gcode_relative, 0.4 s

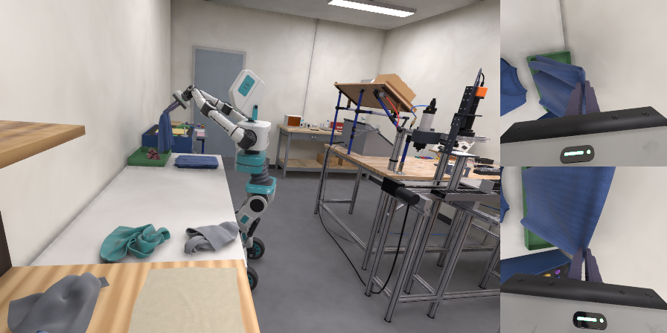R 783 -186 1251, 74 18 -65, 58 31 75, 7. L 700 3 1253, 76 8 -64, 58 35 73, 8. Base. Camera -230 1749 1455, 15 -95 -29, -98 -18 9

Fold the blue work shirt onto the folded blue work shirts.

T1 G91 G1 X6.0 Y3.4 Z-7.2 A0.3 B-1.9 C-0.3 S5.5
T2 G91 G1 X7.5 Y2.4 Z-8.3 A0.2 B-1.7 C0.1 S4.4
